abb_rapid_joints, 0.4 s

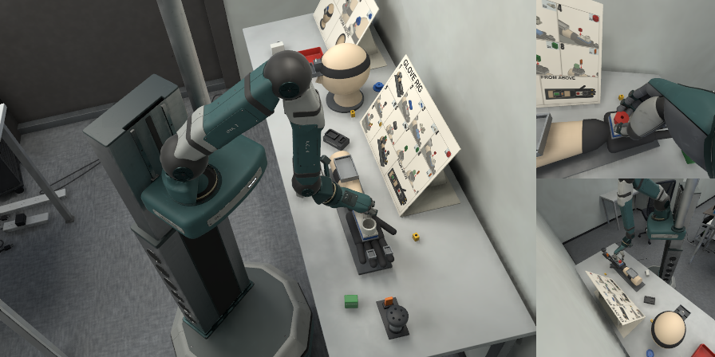R joints -41 46 138 -47 36, 359 306 131, -9 39 -92, 97 23 0, 20, tips 11 28 124, 25 62 126, 6 64 125. Torso joints 758. Base. Camera 834 -439 1383, -47 42 -78, 77 63 -13
MoveAbsJ [-41.3,45.6,138.5,-47.1,36.2], vmax, fine, tool0;
g_MoveTo 19.7;
Set_thumb [11.5,27.9,124.4];
Set_index [24.6,61.7,125.8];
Set_middle [5.9,63.5,124.7];
Set_torso [757.9];
Set_base [0.0,0.0,0.0];

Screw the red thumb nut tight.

MoveAbsJ [-42.2,43.1,136.6,-39.0,20.8], vmax, fine, tool0;
g_MoveTo 40.7;
Set_thumb [14.0,18.7,123.8];
Set_index [24.3,75.6,124.9];
Set_middle [5.8,74.0,124.7];
